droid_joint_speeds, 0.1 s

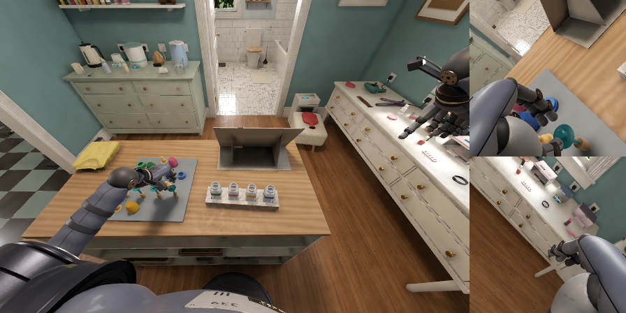R joints 103 56 -92 83 59 -100 85, 604 -453 405, 0 0 -100, 43 -90 0, 96, tips 15 -12 123, 21 106 124, 4 106 125, -13 107 122, -28 104 102. L joints -17 43 11 123 38 -65 13, 427 364 132, 4 0 -100, -100 7 -4, 22, tips 16 -29 123, 23 -65 125, 7 -67 125, -10 -40 66, -21 -39 59. Torso joints 845. Base. Camera 128 16 706, 66 14 -74, 20 -98 0

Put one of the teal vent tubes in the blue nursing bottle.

[0.00, 0.00, 0.00, 0.00, 0.00, 0.00, 0.00, 0.00, 0.000, 0.000, 0.000, 0.000, 0.000, 0.000, 0.000, 0.000, 0.000, 0.000, 0.000, 0.000, 0.000, 0.000, 0.000, 0.00, 0.00, 0.00, 0.00, 0.00, 0.00, 0.00, 0.96, -0.003, 0.042, 0.010, 0.009, -0.017, 0.004, 0.000, -0.013, 0.009, 0.000, 0.000, 0.000, 0.000, 0.000, 0.000, 0.000, 0.000, 0.000, 0.00]
